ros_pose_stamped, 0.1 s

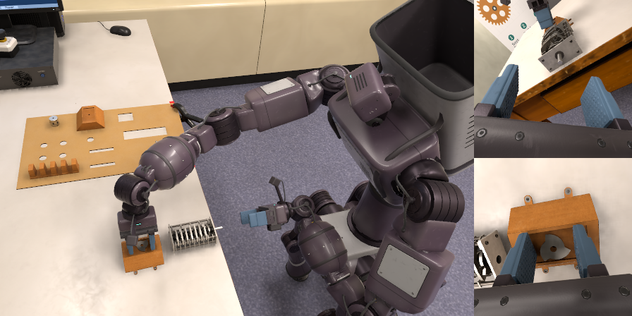R 870 24 829, 0 31 -95, 100 -1 0, 46. L 554 8 819, 100 -1 1, 0 -68 -74, 75. Camera 869 633 1734, -27 -67 -69, -95 30 8
right_pose: {position: {x: 0.8701, y: 0.0244, z: 0.8293}, orientation: {x: -0.700, y: -0.697, z: -0.110, w: 0.110}}
right_gripper: {position: 0.0459}
left_pose: {position: {x: 0.5541, y: 0.0080, z: 0.8195}, orientation: {x: -0.643, y: 0.287, z: -0.651, w: 0.282}}
left_gripper: {position: 0.0753}

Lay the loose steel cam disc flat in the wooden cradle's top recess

right_pose: {position: {x: 0.8700, y: 0.0216, z: 0.8443}, orientation: {x: -0.700, y: -0.697, z: -0.110, w: 0.110}}
right_gripper: {position: 0.0759}
left_pose: {position: {x: 0.5541, y: 0.0082, z: 0.8193}, orientation: {x: -0.643, y: 0.287, z: -0.651, w: 0.282}}
